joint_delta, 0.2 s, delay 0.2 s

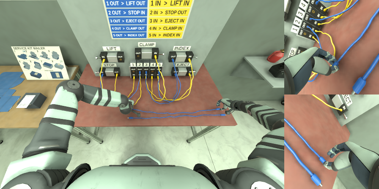R joints 85 65 38 53 -1 -20 -77, 503 -591 858, 1 -8 -100, 100 10 0, 22, tips 13 22 105, 20 56 105, 6 56 105, -8 34 55. L joints 90 16 51 98 44 42 -26, 498 88 845, 1 14 -99, -98 18 2, 9, tips 13 -27 104, 20 -48 106, 6 -48 105, -8 -36 47. Torso joints 823. Base. Head 0 54. Camera 128 -2 1546, 58 0 -81, 0 -100 0

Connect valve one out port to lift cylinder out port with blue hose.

R380454540397428463541501t500500500i500500500m500500500r500500500 L500499500498500499500491t502488496i498506498m500504498r500500500 B500500500
